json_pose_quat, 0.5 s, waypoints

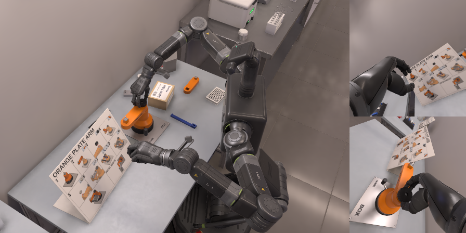R 485 -107 187, -1 0 -100, 51 86 0, 39, tips 13 19 124, 24 74 125, 6 72 125, -10 41 58, -22 41 53. L 400 369 373, 51 -14 -85, -82 22 -53, 30, tips 15 -24 124, 24 -69 126, 6 -69 125, -10 -40 66, -22 -40 59. Base. Camera 222 1128 1423, 5 -69 -73, -99 -14 7
{"right": {"position": [0.485, -0.107, 0.187], "rotation": [0.003, -0.266, -0.964, 0.001], "gripper": 0.039, "thumb": [0.013, 0.019, 0.124], "index": [0.024, 0.074, 0.125], "middle": [0.006, 0.072, 0.125], "ring": [-0.010, 0.041, 0.058], "little": [-0.022, 0.041, 0.053]}, "left": {"position": [0.400, 0.369, 0.373], "rotation": [0.169, -0.585, 0.763, -0.219], "gripper": 0.030, "thumb": [0.015, -0.024, 0.124], "index": [0.024, -0.069, 0.126], "middle": [0.006, -0.069, 0.125], "ring": [-0.010, -0.040, 0.066], "little": [-0.022, -0.040, 0.059]}, "base": [0.000, 0.000, 0.000]}

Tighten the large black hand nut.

{"right": {"position": [0.483, -0.105, 0.187], "rotation": [0.002, -0.594, -0.804, 0.001], "gripper": 0.025, "thumb": [0.020, 0.042, 0.119], "index": [0.023, 0.062, 0.123], "middle": [0.006, 0.061, 0.122], "ring": [-0.010, 0.043, 0.056], "little": [-0.022, 0.042, 0.051]}, "left": {"rotation": [0.169, -0.585, 0.763, -0.218], "thumb": [0.015, -0.024, 0.125]}}
